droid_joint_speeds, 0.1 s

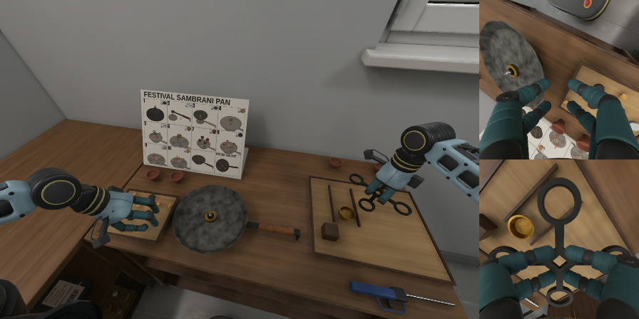R joints 70 50 -69 79 76 -93 66, 545 -324 101, 0 -1 -100, 76 -64 1, 11, tips 19 -13 109, 19 14 109, -19 13 109, -19 -12 109. L joints 66 113 -86 138 99 -47 -50, 324 313 107, 26 -38 -89, -31 84 -45, 23, tips 19 19 131, 19 -20 131, -19 -19 131, -19 20 131. Torso joints 644. Base. Head 12 45. Camera 132 17 586, 69 15 -71, 21 -98 0

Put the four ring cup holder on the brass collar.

[-0.05, -0.17, -0.01, 0.37, -0.05, -0.07, 0.52, 1.00, 0.000, 0.000, 0.000, 0.000, 0.000, 0.000, 0.000, 0.000, 0.000, 0.000, 0.000, 0.000, 0.00, 0.00, 0.00, 0.00, 0.00, 0.00, 0.00, 0.79, 0.000, 0.000, 0.000, 0.000, 0.000, 0.000, 0.000, 0.000, 0.000, 0.000, 0.000, 0.000, 0.000, 0.000, 0.000, 0.00, 0.00, 0.00]
